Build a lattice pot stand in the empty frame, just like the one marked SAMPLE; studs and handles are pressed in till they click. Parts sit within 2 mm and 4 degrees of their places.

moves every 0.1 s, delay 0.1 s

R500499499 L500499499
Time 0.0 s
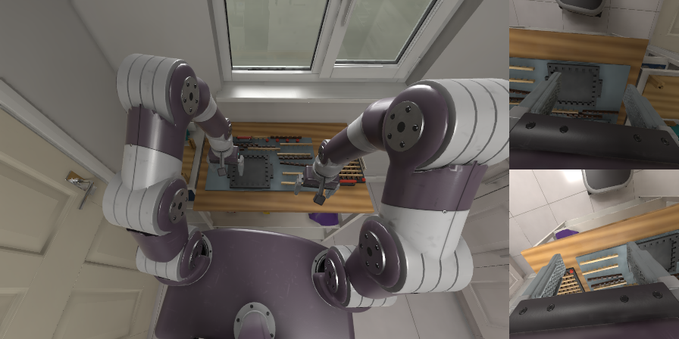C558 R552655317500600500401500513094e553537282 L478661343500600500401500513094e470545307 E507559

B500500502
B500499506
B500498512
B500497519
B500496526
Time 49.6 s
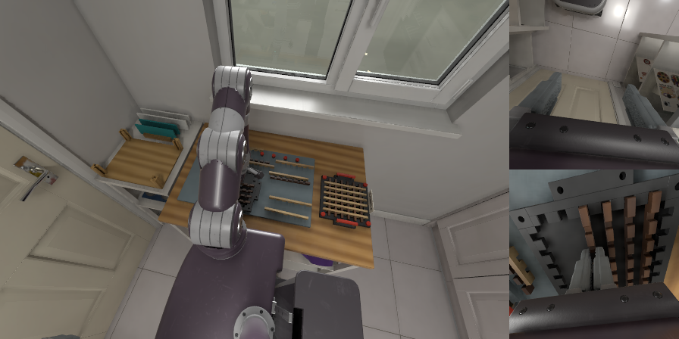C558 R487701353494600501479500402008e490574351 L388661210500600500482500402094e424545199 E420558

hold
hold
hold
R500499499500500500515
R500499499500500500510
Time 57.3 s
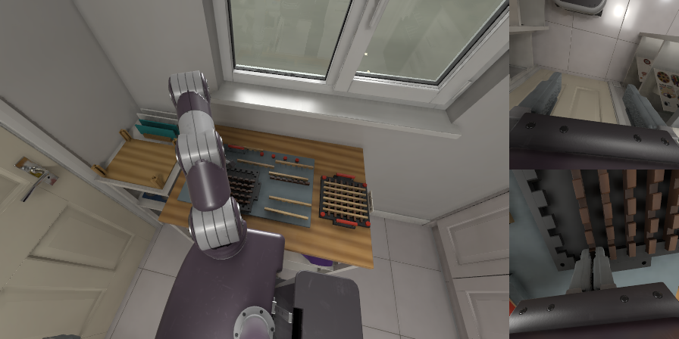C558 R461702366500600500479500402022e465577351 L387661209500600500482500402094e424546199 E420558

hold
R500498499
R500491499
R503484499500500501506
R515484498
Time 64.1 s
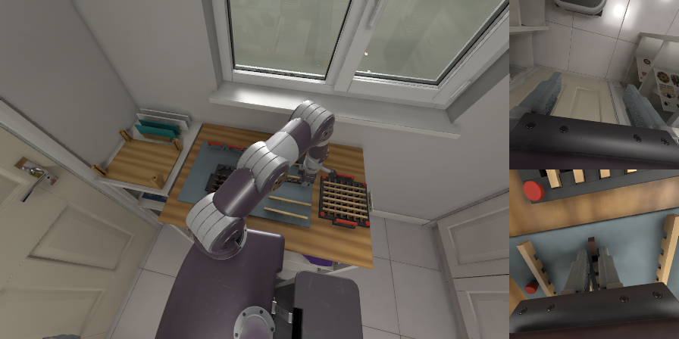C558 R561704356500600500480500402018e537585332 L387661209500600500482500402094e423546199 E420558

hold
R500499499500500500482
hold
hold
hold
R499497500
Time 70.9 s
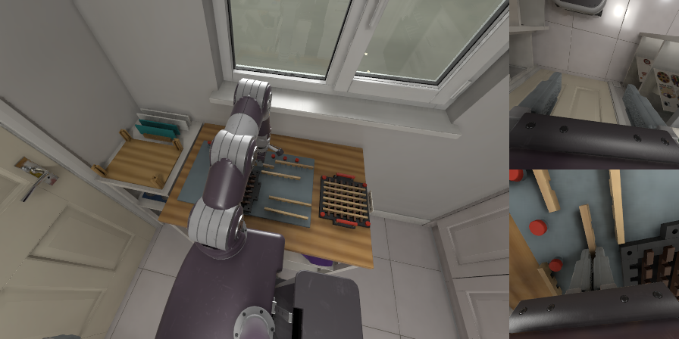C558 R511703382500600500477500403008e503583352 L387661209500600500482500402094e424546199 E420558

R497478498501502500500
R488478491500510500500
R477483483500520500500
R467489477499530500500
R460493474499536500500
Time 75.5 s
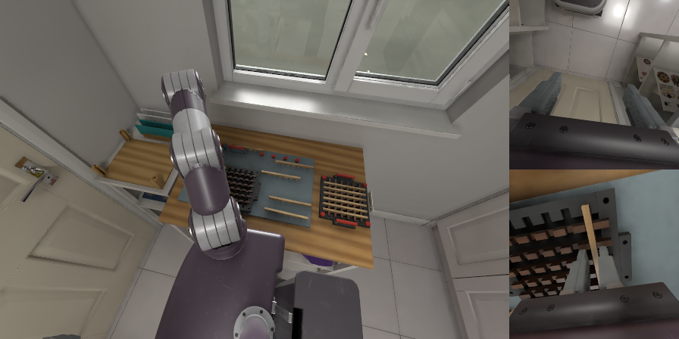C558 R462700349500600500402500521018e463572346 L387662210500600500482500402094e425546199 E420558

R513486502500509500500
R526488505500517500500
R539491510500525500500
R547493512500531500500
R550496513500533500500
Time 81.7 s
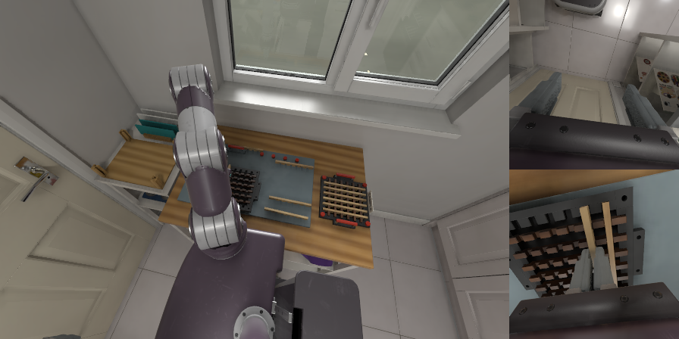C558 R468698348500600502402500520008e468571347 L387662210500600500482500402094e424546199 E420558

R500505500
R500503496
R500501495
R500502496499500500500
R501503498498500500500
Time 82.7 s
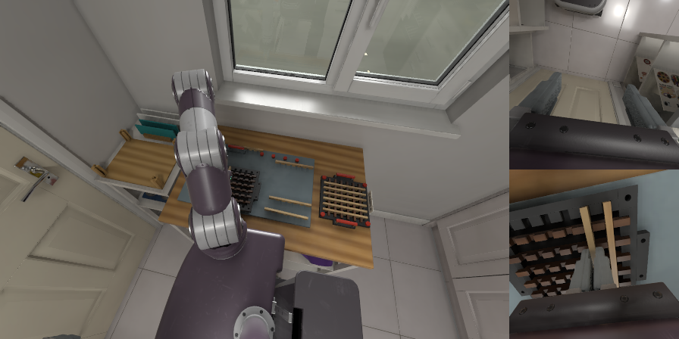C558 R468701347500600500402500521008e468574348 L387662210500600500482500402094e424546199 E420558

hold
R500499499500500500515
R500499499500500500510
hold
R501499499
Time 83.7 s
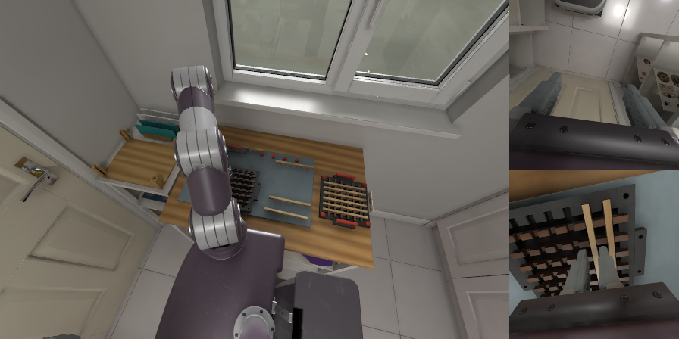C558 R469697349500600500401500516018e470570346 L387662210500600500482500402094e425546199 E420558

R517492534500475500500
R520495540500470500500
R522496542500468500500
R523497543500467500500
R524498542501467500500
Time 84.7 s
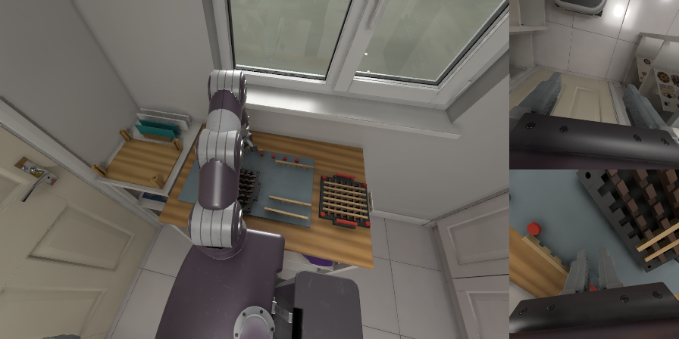C558 R492695392500600499445499417018e489579354 L387661209500600500482500402094e424546199 E420558

R518500538501472499500
R514501531501477499500
R509508519501485500500
R504515509501492500500
R501512503
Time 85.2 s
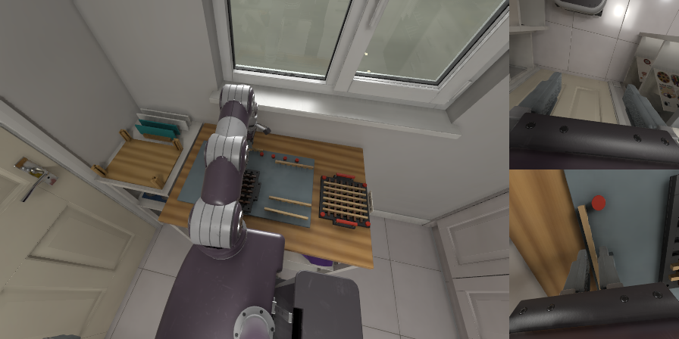C558 R498698406500600499478499402018e492592358 L387661209500600500482500402094e424546198 E420558

hold
hold
hold
R500506499
R500512499
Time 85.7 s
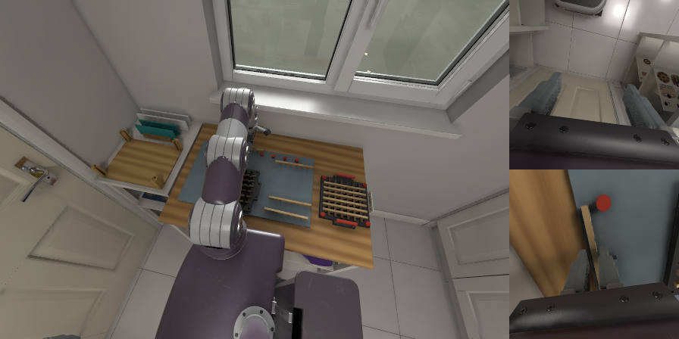C558 R498700407500600500478500402018e492594358 L387662209500600500482500402094e424546199 E420558

R500510499
R500504499501500500482
hold
hold
hold
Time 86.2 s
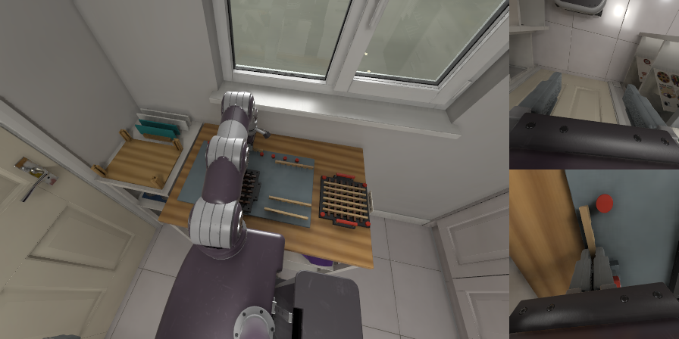C558 R498703407500600501478501402008e492596358 L387662209500600500482500402094e424546199 E420558

R500495499
R500476499
R500458498500501500500
R496463487499508500500
R491480474499517500500
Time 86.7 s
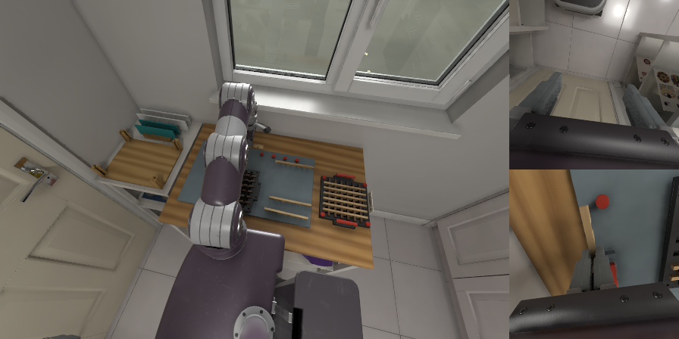C558 R497691405500600501474501403008e491584356 L387662209500600500482500402094e424546198 E420558

R487491464499525500500
R484494458499531501500
R483497455499533501500
R483499454499533500500
R483501455499533500500
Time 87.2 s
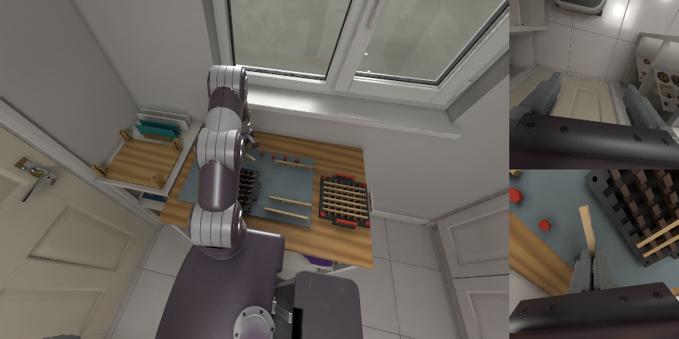C558 R489689384501600501428501431008e487571350 L387662209500600500482500402094e424546199 E420558

R483503454500533500500
R483504454500532501500
R483504454499532501500
R484505453499533501500
R485507454499532501500e487499501 Le501500500
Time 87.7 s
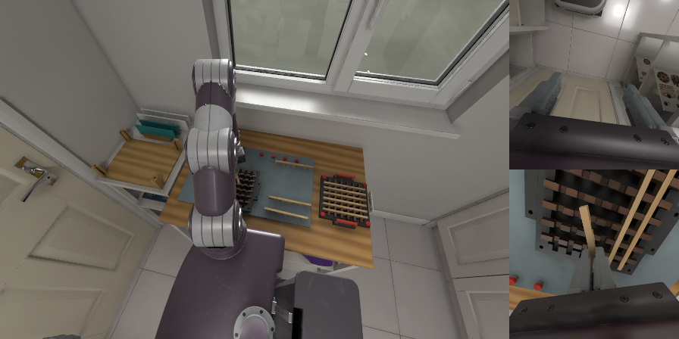C558 R480692360500600500401500484008e480566346 L387662210500600500482500402094e424546199 E420558

R488508461500528500500e487503502
R490508469500522500500e487506501
R492506480500515500500e490506500
R495504488500508500500e494505501
R498502494e498503501
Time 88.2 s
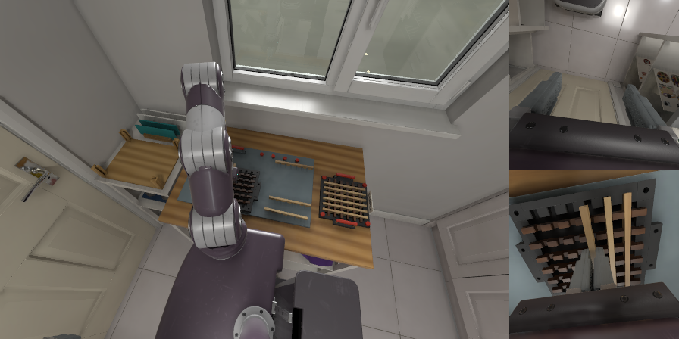C558 R475696346501600500402501520008e475569346 L387662210500600500482500402094e425547199 E420558

Re500501501
R501499499500500501500
hold
hold
R500504501501500499500
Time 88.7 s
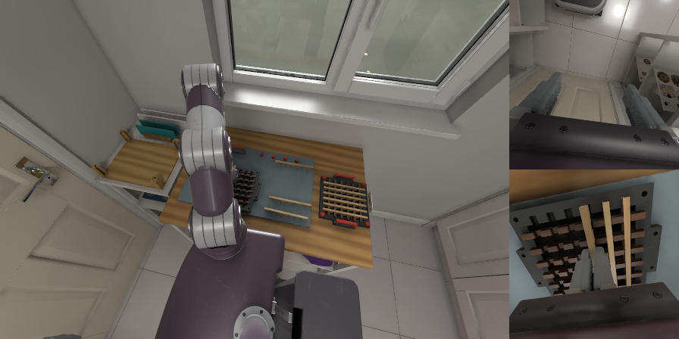C558 R475696346500600500402500520008e475569347 L387662210500600500482500402094e425547199 E420558

R500508502503501499500
R499508501
R499505500
R499503497
R499501495
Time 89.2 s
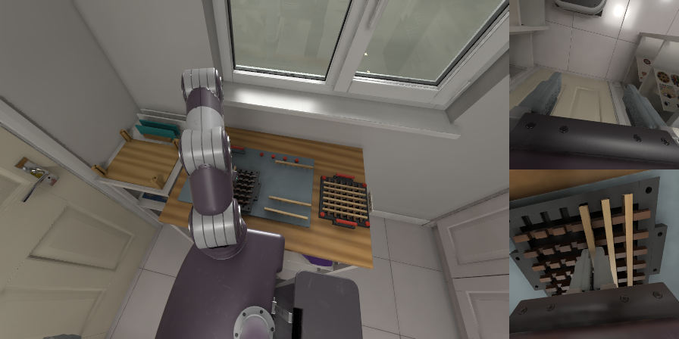C558 R474700346501600502402501521008e473573348 L387662210500600500482500402094e424547199 E420558

R500501497499500500500
R500502499498500501500
R500502499
R500501500
R500500500499500500500
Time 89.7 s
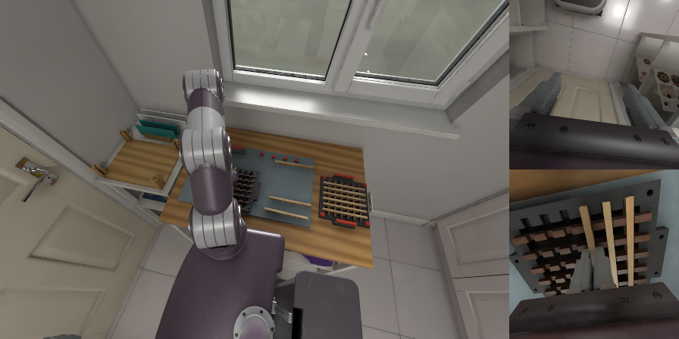C558 R474701346500600501402500521008e474574349 L387662210500600500482500402094e424547199 E420558

hold
hold
R500499500500500501515
R500499500500500500510
R500498499
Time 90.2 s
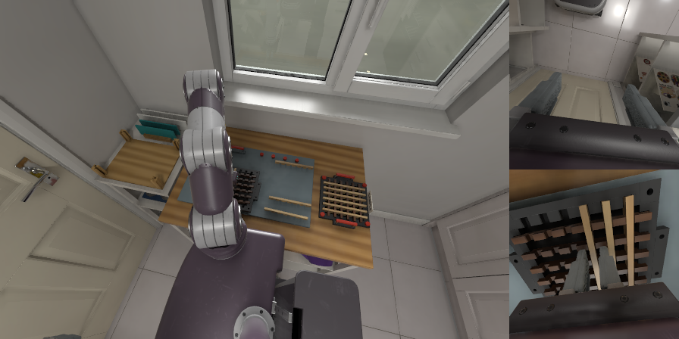C558 R474701346501600500402501521018e474574349 L387662210500600500482500402094e425547199 E420558

hold
R501498499
R501493498
R503488498500502501500
R514486496500510501500
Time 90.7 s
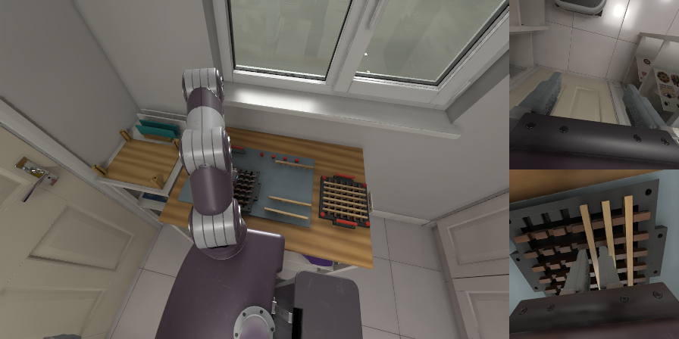C558 R475699346500600500402500522018e475571347 L387662210500600500482500402094e425547199 E420558

R529488493500521500500
R542491491500530500500
R550495490500536500500
R554497489500539499500
R555498489500540499500
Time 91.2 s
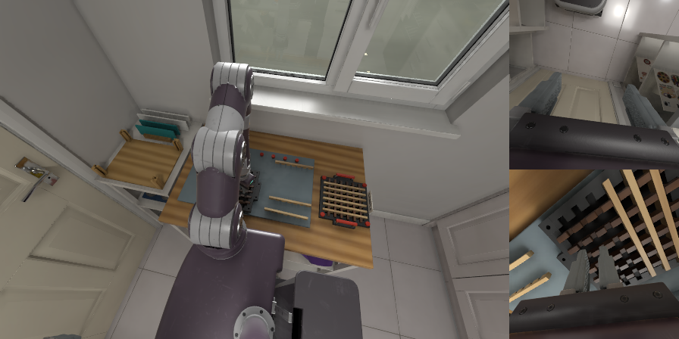C558 R496695342499600500428500569018e497568344 L387662210500600500482500402094e424547199 E420558

R555499489500540499500
R555501490500540499500
R554504490500540499500
R553507490500539499500
R546507491500534499500
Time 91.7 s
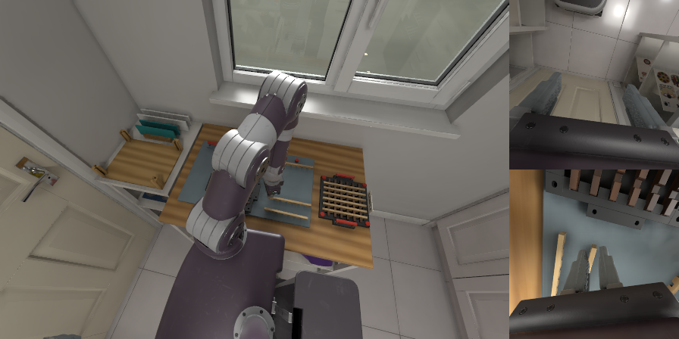C558 R525696337499600500492500600018e523569333 L387662210500600500482500402094e424547199 E420558

R537507493500527499500
R523506496500518499500
R512506497500510500500
R504503498500504500500
hold
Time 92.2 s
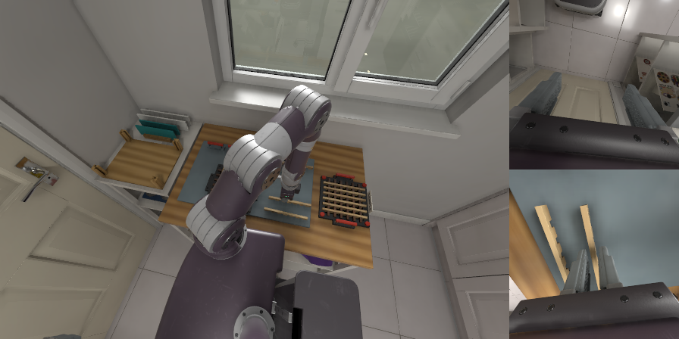C558 R537700335499600499522501598018e531573329 L387662210500600500482500402094e424547199 E420558

hold
hold
hold
R499500499
hold
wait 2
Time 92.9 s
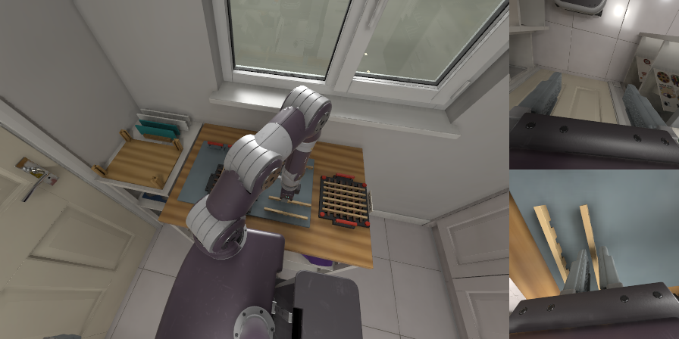C558 R536700335500600500522501598018e531573329 L387662210500600500482500402094e424547199 E420558

R499506499
R499511499
R499510498
R499504498501500499482
R500501499
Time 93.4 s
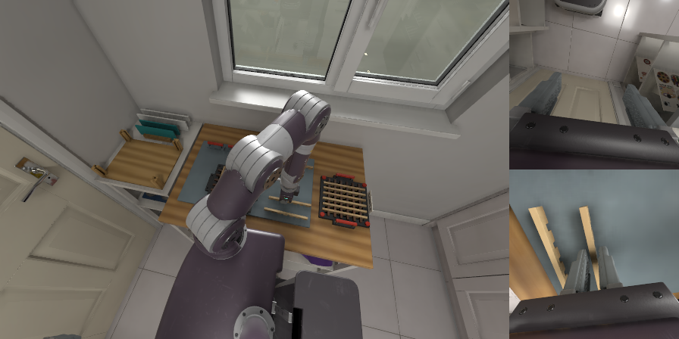C558 R536704334500600500522500598018e532577330 L387662210500600500482500402094e424547199 E420558

hold
hold
R500497499
R499487499
R497477499500499500500
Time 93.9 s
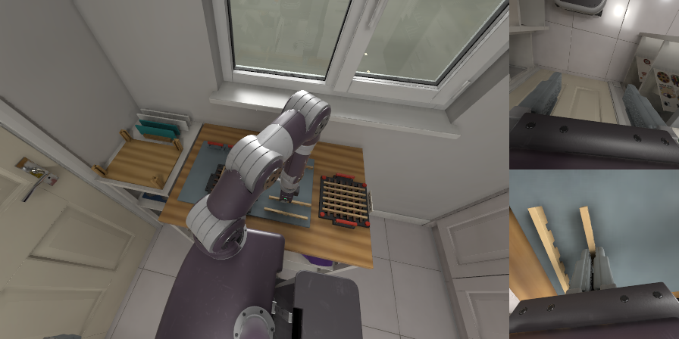C558 R536702334501600500522500598008e531575329 L387662210500600500482500402094e424547199 E420558

R486478501500490501500
R473484504500479501500
R462490506500470500500
R455493506500464500500
R451495507500461500500
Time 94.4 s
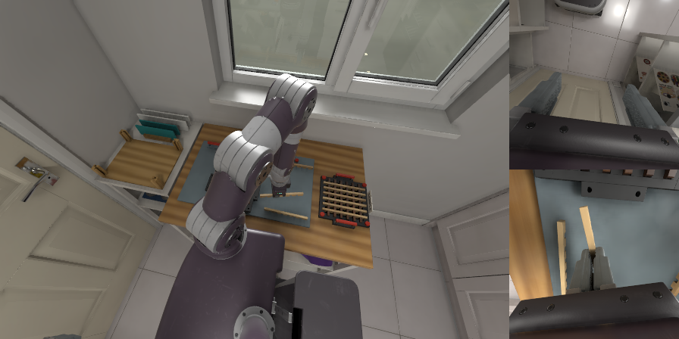C558 R521694337501600500481500598008e519567333 L387662210500600500482500402094e424547199 E420558

R450496507499460501500
R450498507500460501500
R452500508500460501500
R453502509500461501500
R454503508500462501500
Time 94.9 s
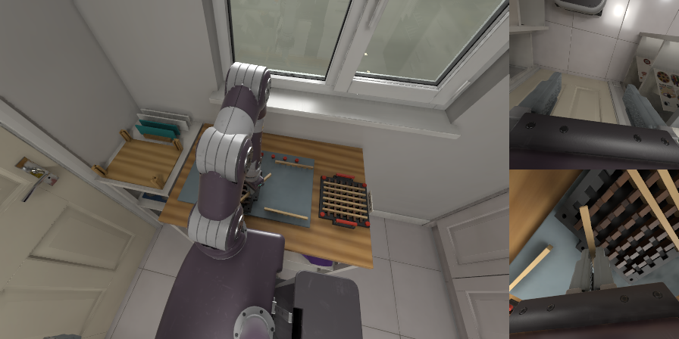C558 R496694342501600500421501561008e495566342 L387662210500600500482500402094e425547199 E420558

R460504507500466501500
R467505505500472501500
R479506503500481501500
R489505500500490501500
R496503500501496501500
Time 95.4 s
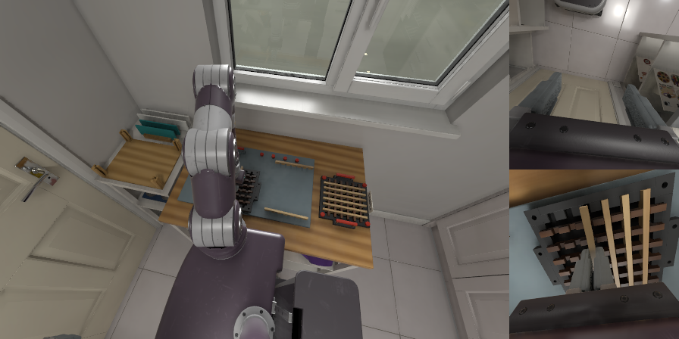C558 R481697345500600499402501522008e481569345 L387662210500600500482500402094e425547199 E420558

hold
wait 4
R501499499
hold
hold
hold
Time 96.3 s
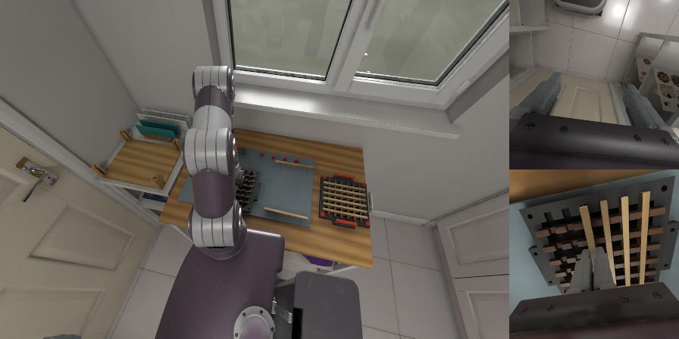C558 R481697345500600500402500521008e481570346 L387662210500600500482500402094e425547199 E420558

R501503500501500500500
R502507500502500499500
R502507499502500499500
R501504499
R500501496501500500500
R499500495
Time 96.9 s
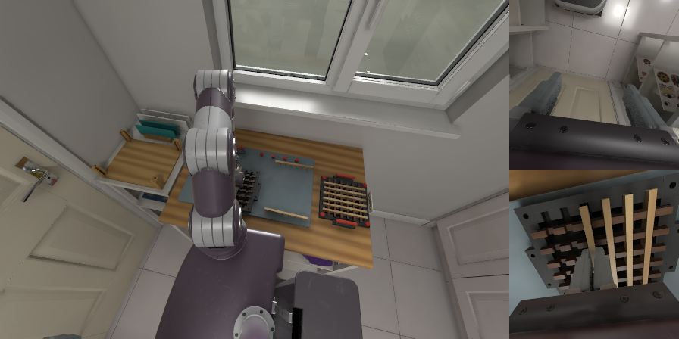C558 R481700345501600502402500521008e481573347 L387662210500600500482500402094e425547199 E420558

R500501496499500500500
R500502498497500501500
R501502498
R501501499
R501500499499500500500
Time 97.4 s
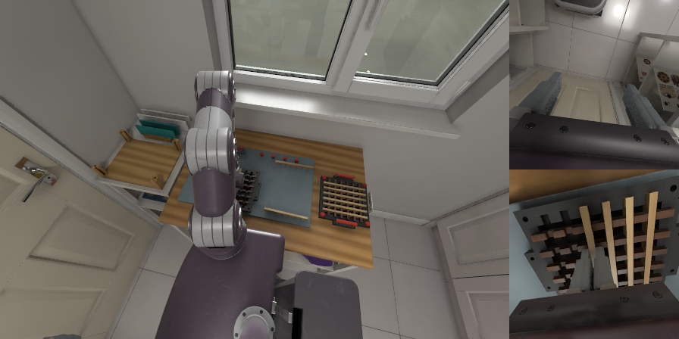C558 R481701344500600501402500521008e481574347 L387662209500600500482500402094e425547198 E420558

hold
hold
R500499499500500500514
R500499499500500500510
hold
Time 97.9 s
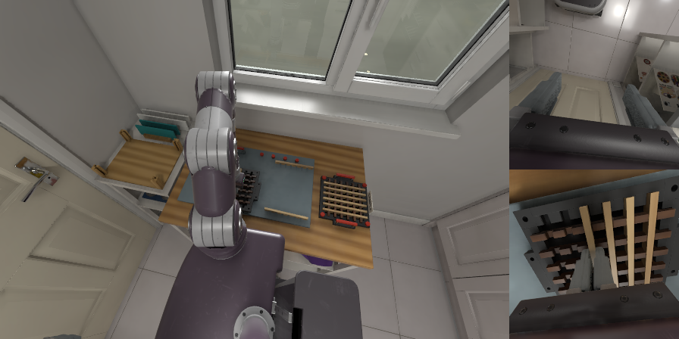C558 R481701344500600500402500521022e481574347 L387662210500600500482500402094e425547199 E420558

hold
R501497500
R501492500
R502487498500502500500
R511486493500511500500
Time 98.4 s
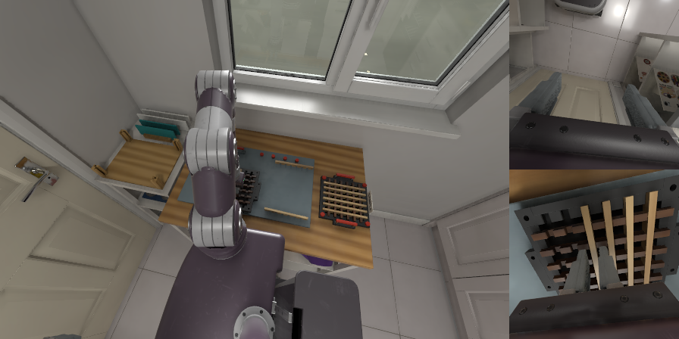C558 R481699345500600500402500521018e481571346 L387662210500600500482500402094e425547199 E420558

R521488489500521500500
R531492484500530500500
R537495480500537500500
R539497479500540500500
R539499479500540499500
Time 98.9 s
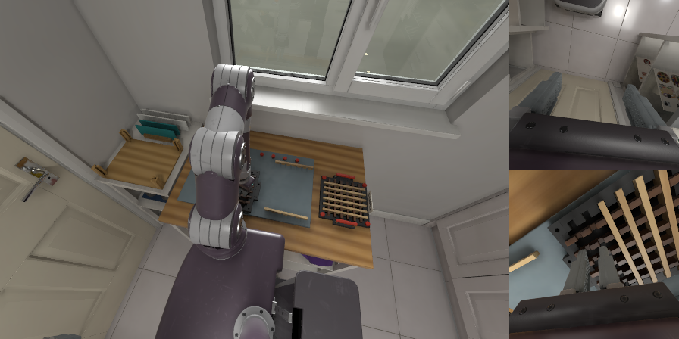C558 R495695337499600500424499565018e499568341 L387662210500600500482500402094e425547199 E420558

R539501479500540499500
R540502479500540499500
R540504479499540499500
R539506479499539499500
R534508482500534499500
